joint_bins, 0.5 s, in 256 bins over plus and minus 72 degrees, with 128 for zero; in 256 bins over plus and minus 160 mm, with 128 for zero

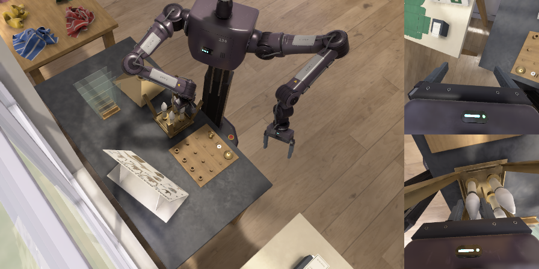R joints 76 22 -120 117 -73 -20 -50, 241 -112 143, -11 -16 -98, 83 -56 0, 40. L joints -3 119 -6 126 -54 -8 110, 449 425 397, 41 22 -88, -27 -90 -35, 110. Torso joints 945. Base. Camera 1204 238 1725, -47 -10 -88, -33 94 7

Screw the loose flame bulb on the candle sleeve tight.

137 114 112 137 134 110 44 93 128 128 129 128 128 128 129 255 128 128 128 128
